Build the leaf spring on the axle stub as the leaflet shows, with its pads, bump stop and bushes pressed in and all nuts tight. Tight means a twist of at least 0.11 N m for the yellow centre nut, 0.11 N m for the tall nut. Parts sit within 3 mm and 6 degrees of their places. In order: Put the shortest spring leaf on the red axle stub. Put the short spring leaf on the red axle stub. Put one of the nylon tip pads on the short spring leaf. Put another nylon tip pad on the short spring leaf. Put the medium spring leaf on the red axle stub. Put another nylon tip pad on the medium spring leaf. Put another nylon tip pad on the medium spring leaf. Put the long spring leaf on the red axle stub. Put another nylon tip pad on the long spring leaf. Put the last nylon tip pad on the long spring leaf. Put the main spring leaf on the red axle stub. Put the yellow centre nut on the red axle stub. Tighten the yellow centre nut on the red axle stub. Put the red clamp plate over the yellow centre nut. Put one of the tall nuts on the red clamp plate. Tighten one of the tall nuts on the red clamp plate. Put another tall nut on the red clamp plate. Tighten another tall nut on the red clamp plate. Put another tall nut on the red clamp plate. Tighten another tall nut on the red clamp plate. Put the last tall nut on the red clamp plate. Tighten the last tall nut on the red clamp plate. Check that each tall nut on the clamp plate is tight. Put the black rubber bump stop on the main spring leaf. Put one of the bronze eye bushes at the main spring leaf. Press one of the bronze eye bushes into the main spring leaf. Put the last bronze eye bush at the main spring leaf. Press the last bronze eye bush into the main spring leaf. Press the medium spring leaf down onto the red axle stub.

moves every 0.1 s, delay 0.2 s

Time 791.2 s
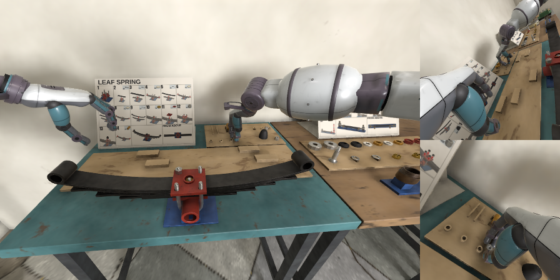C531 R525590412500600500487500599012t522539653i534572655m509573655e614518309 L412555357519596518431526432057t521481653i530403655m506404655e329522232 E496531

Rt500504499i499499499m500499499
Rt501508498i499499498m499497498
R500502499500500500500t501512497i499498498m499496498
R500499500t501510497
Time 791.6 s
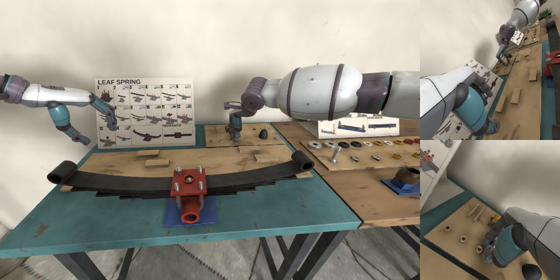C531 R525590412500600500487500599010t521539653i534568655m509571654e614518309 L412555357519596518431526432057t521481653i530403655m506404655e329522232 E496531

R500496500i499495499m500496499
R500493500t501507498i499494498
R501490500
R501487501
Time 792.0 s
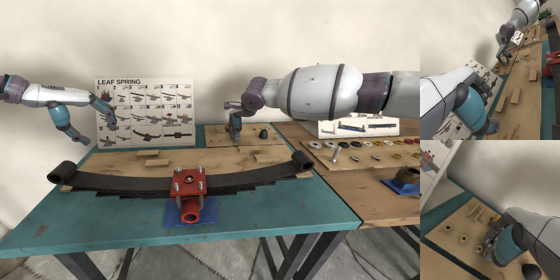C531 R525590412500600500487500599005t522544652i534570655m508569653e614518309 L412555356519597518431526432057t521481653i530403655m506404655e329522232 E496531

R501485501e499490498
R500484500
R499484500
R499489500
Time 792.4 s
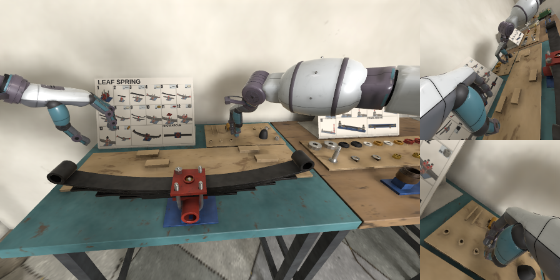C531 R525584412500600500487500599003t522544652i534568654m509569654e614515308 L412555356519596518431526432057t521481653i530403655m506404655e329522232 E496531

hold
R500500500
hold
hold
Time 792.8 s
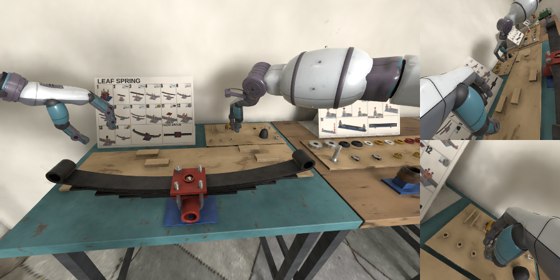C531 R525579412500600500487500599003t522544652i534568654m509569654e614512308 L412554356519596518431526432057t521481653i530403655m506404655e329522232 E496531

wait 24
R499498498500498500500
R499496497500496500500
R499495495500493500500t500506499m500497499
R498494493500491500500
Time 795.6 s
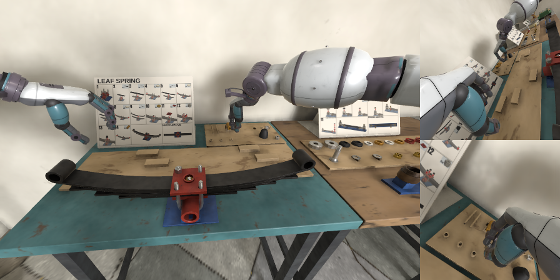C531 R525579411500600500485500599003t522544652i534568654m509569654e614512308 L412554356519597518431526432057t521481653i530403655m506404655e329522232 E496531

R498494491500489500500
R497492490500487501500t501508498i499496499m500496498
R497491489500486501500e509501494
R497491488500485500500
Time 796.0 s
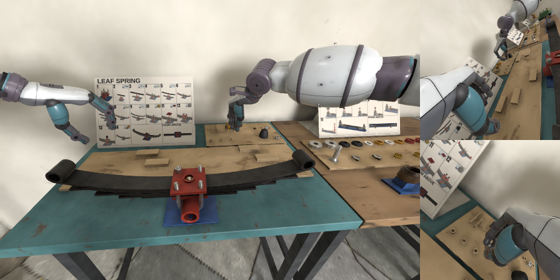C531 R524576408500600500469500595003t521544653i534568654m509569654e618513305 L412554356519596518431526432057t521481653i530403655m506404655e329522232 E496531

R496490488499485500500
R495490488499485500500
R496490489499485501500
R496490490500485501500e504501497
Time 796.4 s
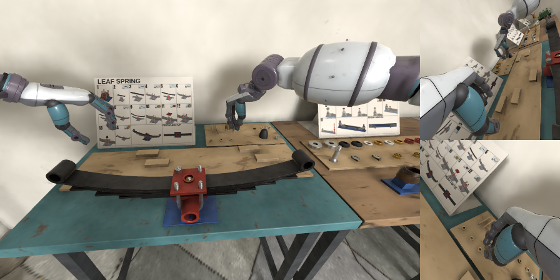C531 R523572403500600500451500587003t522545653i534568654m509569654e620514304 L412554356519596518431526432057t521481653i530403655m506404655e329522232 E496531

R497490490500485500500
R496490489499484500500
R496492488499484500500
R496494487499485500500
